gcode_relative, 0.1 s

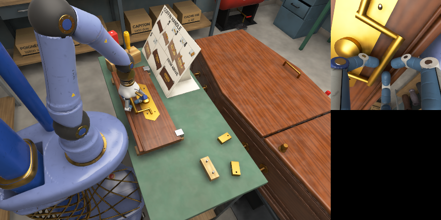R 291 156 48, 0 0 -100, -100 0 0, 25, tips 0 -23 132, 16 10 132, -17 10 132. Base. Camera 187 -467 809, 25 56 -79, 92 -38 2

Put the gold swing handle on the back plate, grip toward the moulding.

G91 G1 X0.0 Y0.0 Z0.0 A0.0 B0.0 C0.0 S37.8
M100 (thumb) 0.0 1.2 0.2
M100 (index) 0.8 0.0 1.0
